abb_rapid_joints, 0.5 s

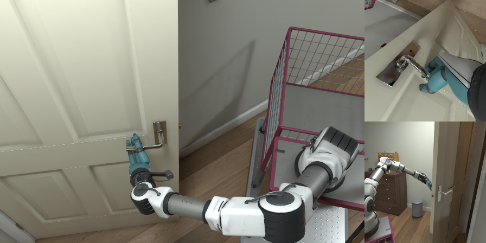R joints 24 59 -60 93 -24 47 -77, 365 -728 1025, -85 -48 22, -21 -8 -98, 18, tips 15 28 125, 21 61 126, 4 62 125, -12 62 122. Camera 922 -460 2131, -51 -11 -85, -21 98 1
MoveAbsJ [24.1,59.0,-60.3,92.5,-24.4,46.5,-77.5], vmax, fine, tool0;
g_MoveTo 18.4;
Set_thumb [15.4,27.8,124.6];
Set_index [20.9,60.9,125.6];
Set_middle [4.2,61.6,125.5];
Set_ring [-12.4,62.0,121.8];

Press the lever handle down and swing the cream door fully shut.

MoveAbsJ [28.4,59.5,-53.3,90.0,-25.5,54.0,-89.2], vmax, fine, tool0;
g_MoveTo 5.5;
Set_thumb [15.5,31.6,124.7];
Set_index [20.9,51.4,125.8];
Set_middle [4.2,51.0,125.6];
Set_ring [-12.4,52.4,121.8];
